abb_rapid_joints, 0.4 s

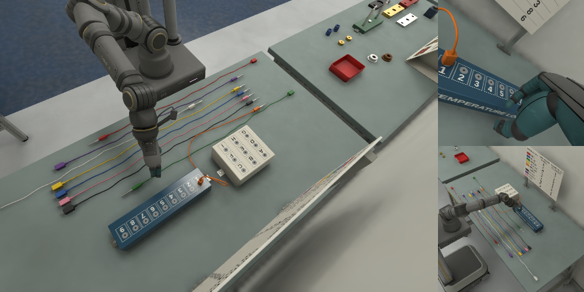R joints -95 -46 -103 95 -71 44 41, 523 -257 115, 3 -2 -100, 88 -47 4, 12, tips 12 22 104, 13 57 105, 5 36 62. Torso joints 507. Base. Camera 802 -329 747, -33 37 -87, 62 78 10
MoveAbsJ [-94.9,-46.3,-102.6,95.2,-71.3,44.5,40.9], vmax, fine, tool0;
g_MoveTo 12.5;
Set_thumb [12.5,21.5,104.2];
Set_index [13.0,56.9,105.3];
Set_middle [5.5,36.2,62.4];
Set_torso [507.5];
Set_base [0.0,0.0,0.0];

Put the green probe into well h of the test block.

MoveAbsJ [-95.0,-43.2,-104.8,97.9,-78.2,44.6,31.9], vmax, fine, tool0;
g_MoveTo 12.7;
Set_thumb [12.6,21.4,104.2];
Set_index [12.9,56.8,105.3];
Set_base [0.1,-0.1,0.0];
